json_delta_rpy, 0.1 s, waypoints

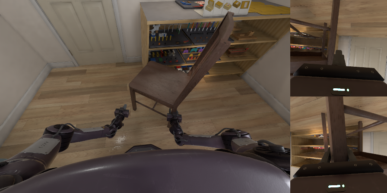R 495 -292 314, 89 -26 -39, 25 97 -8, 44. L 577 127 322, 91 -20 -37, 22 98 0, 0. Base. Head -6 54. Camera 126 -7 1081, 58 -6 -82, -10 -100 0

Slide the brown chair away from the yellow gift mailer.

{"right": {"position": {"x": 4.5, "y": 8.7, "z": 2.3}, "rotation": {"roll": 1.7, "pitch": -0.8, "yaw": 1.7}, "grip": 0.00}, "left": {"position": {"x": 0.5, "y": 0.1, "z": -0.1}, "rotation": {"roll": 0.1, "pitch": 0.0, "yaw": 0.0}}, "base": {"forward": 0.4, "left": 5.3, "turn_left": 0.0}, "head": {"pan": 0.1, "tilt": 0.0}}
